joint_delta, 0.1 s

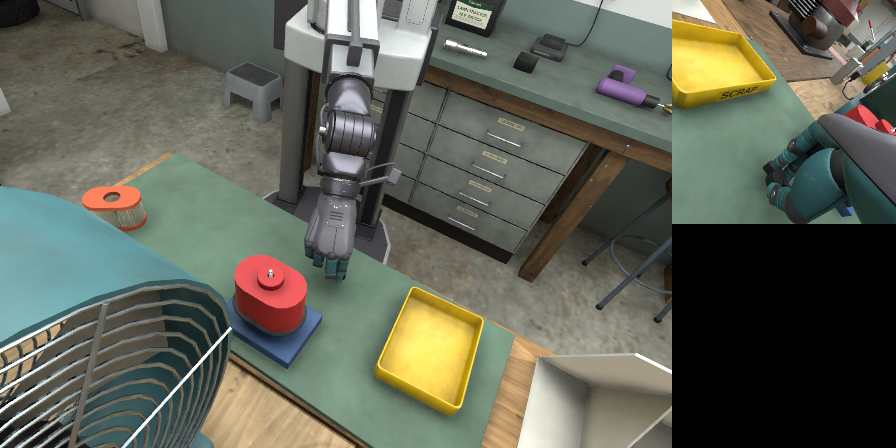R joints -16 79 61 -5 -42 9, 666 185 44, 0 0 -100, 99 17 0, 8, tips 15 34 122, 24 59 122, 7 56 123, -8 29 64, -17 31 57. Torso joints 706. Camera 1111 240 610, -70 -10 -71, -28 95 13

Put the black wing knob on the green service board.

R500498500500502500492t502519492i497492497m498491495r500500499l501499500
